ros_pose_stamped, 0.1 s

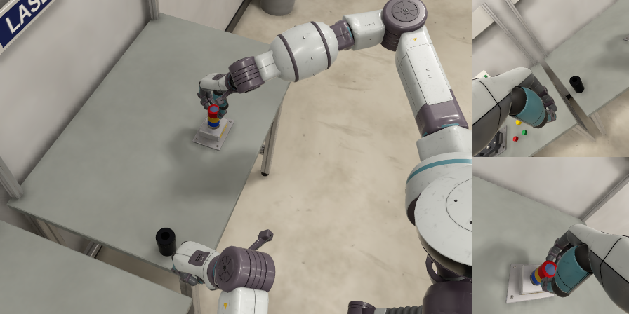R 751 -473 120, -1 0 -100, 83 -55 -1, 34, tips 22 29 153, 30 85 155, 6 81 154. L 617 111 233, 0 0 -100, -98 22 0, 0, tips 21 -51 153, 30 -66 154, 6 -64 154. Camera 479 463 1243, 11 -56 -82, -97 -25 4
right_pose: {position: {x: 0.7507, y: -0.4731, z: 0.1203}, orientation: {x: -0.880, y: -0.474, z: 0.005, w: 0.005}}
right_gripper: {position: 0.0343}
right_thumb: {thumb_x: 0.0218, thumb_y: 0.0285, thumb_z: 0.1530}
right_index: {index_x: 0.0303, index_y: 0.0850, index_z: 0.1547}
right_middle: {middle_x: 0.0061, middle_y: 0.0814, middle_z: 0.1540}
left_pose: {position: {x: 0.6174, y: 0.1112, z: 0.2330}, orientation: {x: 0.624, y: -0.781, z: 0.001, w: 0.001}}
left_gripper: {position: 0.0000}
left_thumb: {thumb_x: 0.0210, thumb_y: -0.0509, thumb_z: 0.1531}
left_index: {index_x: 0.0297, index_y: -0.0662, index_z: 0.1543}
left_middle: {middle_x: 0.0060, middle_y: -0.0636, middle_z: 0.1539}

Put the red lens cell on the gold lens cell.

right_pose: {position: {x: 0.7504, y: -0.4729, z: 0.1200}, orientation: {x: -0.880, y: -0.474, z: 0.005, w: 0.005}}
right_gripper: {position: 0.0380}
right_thumb: {thumb_x: 0.0217, thumb_y: 0.0268, thumb_z: 0.1531}
right_index: {index_x: 0.0304, index_y: 0.0874, index_z: 0.1547}
right_middle: {middle_x: 0.0060, middle_y: 0.0836, middle_z: 0.1542}
left_thumb: {thumb_x: 0.0213, thumb_y: -0.0530, thumb_z: 0.1526}
left_index: {index_x: 0.0296, index_y: -0.0640, index_z: 0.1543}
left_middle: {middle_x: 0.0060, middle_y: -0.0636, middle_z: 0.1538}
